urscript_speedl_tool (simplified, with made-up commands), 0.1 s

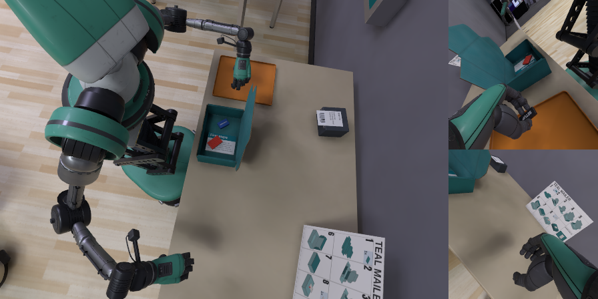R -113 826 -96, 1 100 0, 99 -1 10, 38, tips 15 20 125, 21 73 125, 4 73 125, -12 74 122, -28 76 109. L 103 901 635, 0 100 -4, 6 4 100, 14, tips 15 -28 124, 24 -58 125, 6 -56 125, -9 -40 59, -21 -39 53. Base. Camera 1756, 5 94 33, 100 -5 0

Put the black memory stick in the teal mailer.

right: speedl(in_tool([0.000, 0.000, 0.000, 0.00, 0.00, 0.00]), a=5)
right: rq_move(153)
right: set_thumb([0.000, 0.000, 0.000])
right: set_index([0.000, 0.000, 0.000])
right: set_middle([0.000, 0.000, 0.000])
right: set_ring([0.000, 0.000, 0.000])
right: set_little([0.000, 0.000, 0.000])
left: speedl(in_tool([0.036, -0.054, -0.107, 0.02, 0.02, 0.15]), a=5)
left: rq_move(254)
left: set_thumb([0.000, 0.000, 0.000])
left: set_index([0.000, 0.000, 0.000])
left: set_middle([0.000, 0.000, 0.000])
left: set_ring([0.000, 0.000, 0.000])
left: set_little([0.000, 0.000, 0.000])
set_base([0.000, 0.000, 0.00])
